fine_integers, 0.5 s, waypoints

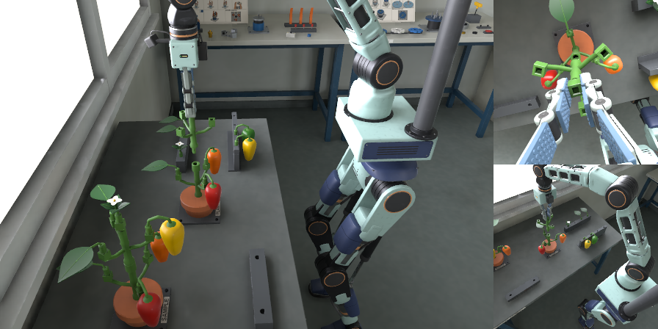R 563 166 350, 0 0 -100, 0 -100 0, 15. Base. Camera 473 1094 821, -5 -82 -58, -100 6 0
56319,16605,34966,-31396,4,59,1512,0,0,0

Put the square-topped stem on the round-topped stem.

56316,16667,29814,-31389,5,34,9,-1,19,-1
